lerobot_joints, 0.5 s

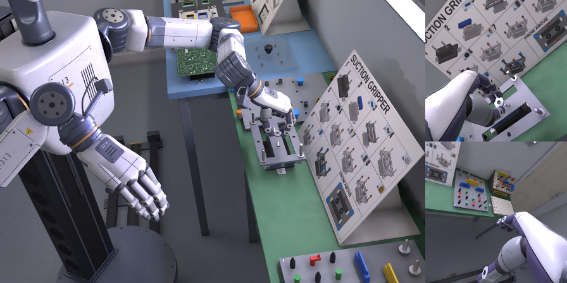R joints 89 63 -55 123 76 -99 54, 478 -263 1128, 0 0 -100, 100 0 0, 96, tips 15 -12 123, 21 106 124, 4 106 125, -13 107 122, -28 104 102. L joints 65 46 -64 114 39 -101 81, 561 223 930, -1 1 -100, -89 -46 1, 14, tips 16 -34 124, 24 -63 125, 6 -61 125, -10 -43 56, -22 -41 51. Torso joints 656. Base. Camera 934 -709 1754, -40 65 -64, 89 45 -10
{"right_j1.pos": 88.9, "right_j2.pos": 63.1, "right_j3.pos": -54.7, "right_j4.pos": 123.0, "right_j5.pos": 76.5, "right_j6.pos": -99.2, "right_j7.pos": 53.6, "right_grip.pos": 100, "right_thumb_x.pos": 15.0, "right_thumb_y.pos": -12.0, "right_thumb_z.pos": 123.1, "right_index_x.pos": 21.1, "right_index_y.pos": 105.7, "right_index_z.pos": 124.2, "right_middle_x.pos": 4.0, "right_middle_y.pos": 106.2, "right_middle_z.pos": 125.3, "right_ring_x.pos": -12.5, "right_ring_y.pos": 106.7, "right_ring_z.pos": 121.6, "right_little_x.pos": -28.1, "right_little_y.pos": 104.4, "right_little_z.pos": 102.2, "left_j1.pos": 64.6, "left_j2.pos": 45.8, "left_j3.pos": -64.0, "left_j4.pos": 113.6, "left_j5.pos": 39.1, "left_j6.pos": -100.7, "left_j7.pos": 81.3, "left_grip.pos": 14, "left_thumb_x.pos": 15.7, "left_thumb_y.pos": -33.6, "left_thumb_z.pos": 123.9, "left_index_x.pos": 24.0, "left_index_y.pos": -63.4, "left_index_z.pos": 125.3, "left_middle_x.pos": 6.5, "left_middle_y.pos": -61.1, "left_middle_z.pos": 124.5, "left_ring_x.pos": -10.0, "left_ring_y.pos": -43.4, "left_ring_z.pos": 55.9, "left_little_x.pos": -21.7, "left_little_y.pos": -41.5, "left_little_z.pos": 51.3, "t1.pos": 656.0, "forward.pos": 0.0, "left.pos": 0.0, "turn_left.pos": 0.0}

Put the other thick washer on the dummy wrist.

{"right_j1.pos": 88.9, "right_j2.pos": 63.0, "right_j3.pos": -54.6, "right_j4.pos": 123.0, "right_j5.pos": 76.5, "right_j6.pos": -99.1, "right_j7.pos": 53.7, "right_grip.pos": 100, "right_thumb_x.pos": 14.9, "right_thumb_y.pos": -11.9, "right_thumb_z.pos": 123.1, "right_index_x.pos": 21.1, "right_index_y.pos": 105.6, "right_index_z.pos": 124.3, "right_middle_x.pos": 3.9, "right_middle_y.pos": 106.2, "right_middle_z.pos": 125.3, "right_ring_x.pos": -12.6, "right_ring_y.pos": 106.7, "right_ring_z.pos": 121.6, "right_little_x.pos": -28.1, "right_little_y.pos": 104.3, "right_little_z.pos": 102.2, "left_j1.pos": 62.7, "left_j2.pos": 45.6, "left_j3.pos": -64.8, "left_j4.pos": 112.9, "left_j5.pos": 37.2, "left_j6.pos": -99.0, "left_j7.pos": 82.1, "left_grip.pos": 1, "left_thumb_x.pos": 17.6, "left_thumb_y.pos": -41.3, "left_thumb_z.pos": 121.8, "left_index_x.pos": 23.0, "left_index_y.pos": -58.4, "left_index_z.pos": 123.2, "left_middle_x.pos": 6.5, "left_middle_y.pos": -60.1, "left_middle_z.pos": 123.5, "left_ring_x.pos": -10.1, "left_ring_y.pos": -43.7, "left_ring_z.pos": 55.6, "left_little_x.pos": -21.3, "left_little_y.pos": -41.5, "left_little_z.pos": 51.3, "t1.pos": 656.0, "forward.pos": 0.0, "left.pos": 0.0, "turn_left.pos": 0.0}
